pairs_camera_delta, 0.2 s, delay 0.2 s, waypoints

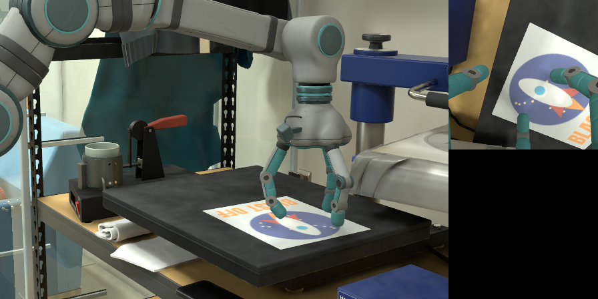R 152 100 1238, 1 99 14, -45 -12 88, 99, tips 0 -67 179, 48 28 179, -48 28 179. Camera 408, 2 -98 -22

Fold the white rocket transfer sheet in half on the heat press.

position x=+2 y=+19 z=+6 rotation rx=+0.0 ry=-1.8 rz=-0.9 grip=-25 thumb thumb_x=+0 thumb_y=+19 thumb_z=+0 index index_x=-10 index_y=-6 index_z=+0 middle middle_x=+10 middle_y=-6 middle_z=+0
